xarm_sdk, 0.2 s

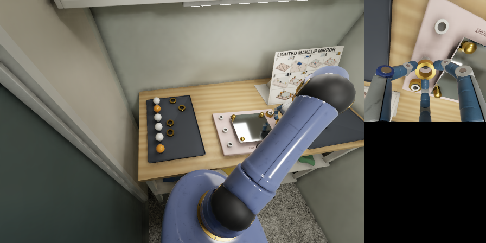R 409 -432 72, 0 1 -100, 21 98 1, 35, tips 0 -25 146, 23 13 146, -22 12 146. Base. Camera 13 140 707, 59 -9 -80, -15 -99 0
arm.set_servo_cartesian([408.7, -431.6, 72.3, 179.6, -0.2, 168.1])
arm.set_gripper_position(211)
arm.move_thumb(0.0, -25.4, 145.8)
arm.move_index(22.8, 13.1, 145.8)
arm.move_middle(-22.0, 12.2, 146.2)
base.move(0.0, 0.0, 0.0)

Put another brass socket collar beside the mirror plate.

arm.set_servo_cartesian([408.9, -432.1, 68.5, 180.0, 0.0, 168.1])
arm.set_gripper_position(124)
arm.move_thumb(0.0, -11.6, 139.7)
arm.move_index(4.1, 2.9, 136.8)
arm.move_middle(-3.5, 0.9, 137.2)
base.move(0.0, 0.1, 0.0)
